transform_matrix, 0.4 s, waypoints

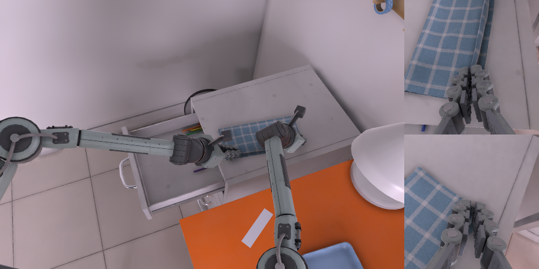R 876 -264 139, 59 -33 -74, -48 -88 0, 6. L 743 -95 140, 59 -40 -71, -56 -83 0, 1. Camera 296 -208 962, 48 24 -85, 43 -90 -1
right matrix: 0.646 -0.481 0.593 0.876 -0.353 -0.877 -0.327 -0.264 0.677 0.002 -0.736 0.139; gripper: 0.006
left matrix: 0.587 -0.558 0.587 0.743 -0.393 -0.830 -0.396 -0.095 0.708 0.002 -0.706 0.140; gripper: 0.001

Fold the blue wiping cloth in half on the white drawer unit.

right matrix: 0.663 -0.424 0.617 0.877 -0.312 -0.906 -0.287 -0.254 0.681 -0.003 -0.733 0.162; gripper: 0.017
left matrix: 0.594 -0.543 0.594 0.747 -0.383 -0.840 -0.385 -0.087 0.707 0.002 -0.707 0.174; gripper: 0.024
